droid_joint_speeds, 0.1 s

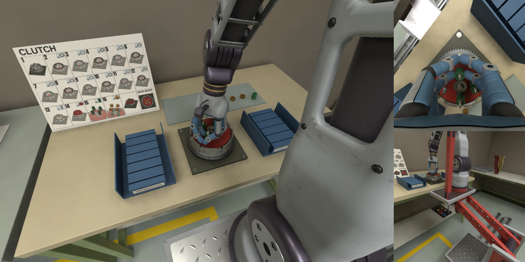R joints 2 11 136 14 44 -57, 596 29 958, -17 17 -97, 72 70 0, 0, tips 18 -5 146, 18 7 146, -18 16 146, -18 -16 146. Torso joints 406. Base. Head -19 49. Camera 287 165 1374, 62 -21 -76, -32 -95 0

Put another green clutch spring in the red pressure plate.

[0.00, 0.00, 0.00, 0.00, 0.00, 0.00, 0.85, 0.000, -0.075, 0.010, 0.000, 0.079, 0.019, 0.000, 0.060, 0.020, 0.000, -0.061, 0.020, 0.000, 0.000, 0.000, 0.00, 0.00, 0.00]
